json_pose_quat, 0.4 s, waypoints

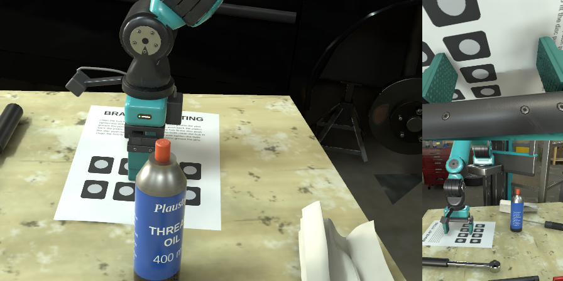R 687 185 13, 0 0 -100, 59 -81 0, 94. Camera 180 782 524, 47 -71 -53, -80 -59 8
{"arm": {"position": [0.687, 0.185, 0.013], "rotation": [0.000, -0.950, -0.312, 0.000], "gripper": 0.094}}

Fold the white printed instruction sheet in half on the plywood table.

{"arm": {"position": [0.687, 0.185, 0.006], "gripper": 0.086}}
